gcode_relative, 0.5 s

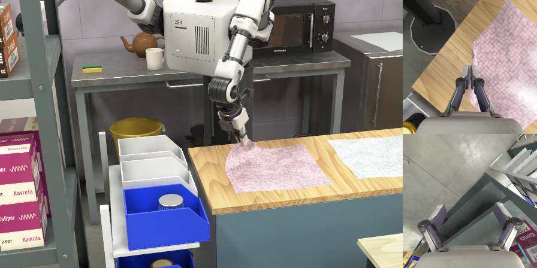R 680 -247 1000, 0 0 -100, 0 100 0, 96. L 464 415 880, -49 0 -87, 13 99 -7, 3. Camera 1778 1183 1526, -76 -53 -38, -57 82 -2

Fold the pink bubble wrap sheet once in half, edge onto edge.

T1 G91 G1 X0.3 Y-0.1 Z-0.2
T2 G91 G1 X28.7 Y77.5 Z27.5 A-5.5 B0.5 C-16.9 S5.7
